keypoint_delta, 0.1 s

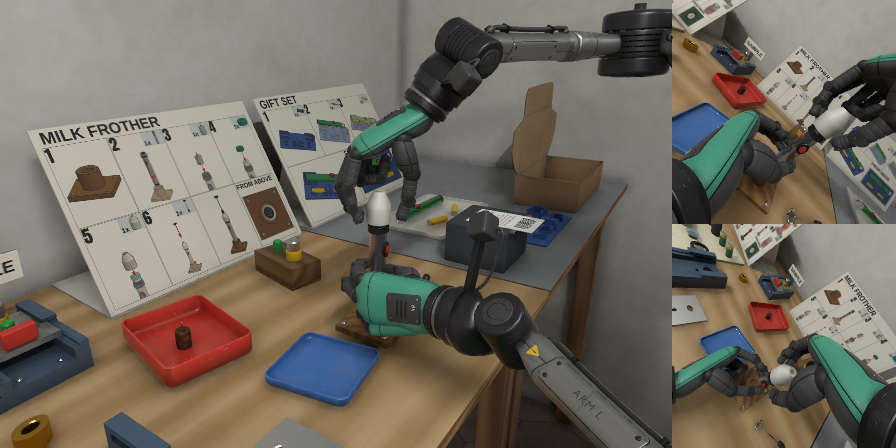R 52 211 632, 1 100 0, -100 1 7, 40, tips 15 19 125, 24 75 126, 7 74 126, -10 40 66, -22 39 59. L 47 293 626, -6 18 98, 100 0 6, 17, tips 15 -29 124, 24 -60 126, 6 -61 126, -10 -43 56, -22 -41 51. Base. Camera 383, -1 34 94, 100 2 0

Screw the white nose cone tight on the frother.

R500500501499501526498500473t500499500i500501500r500500500l500500500 L500500500484500499515500501t503480494i497514495m500505498r500501500l501501501 B500500500
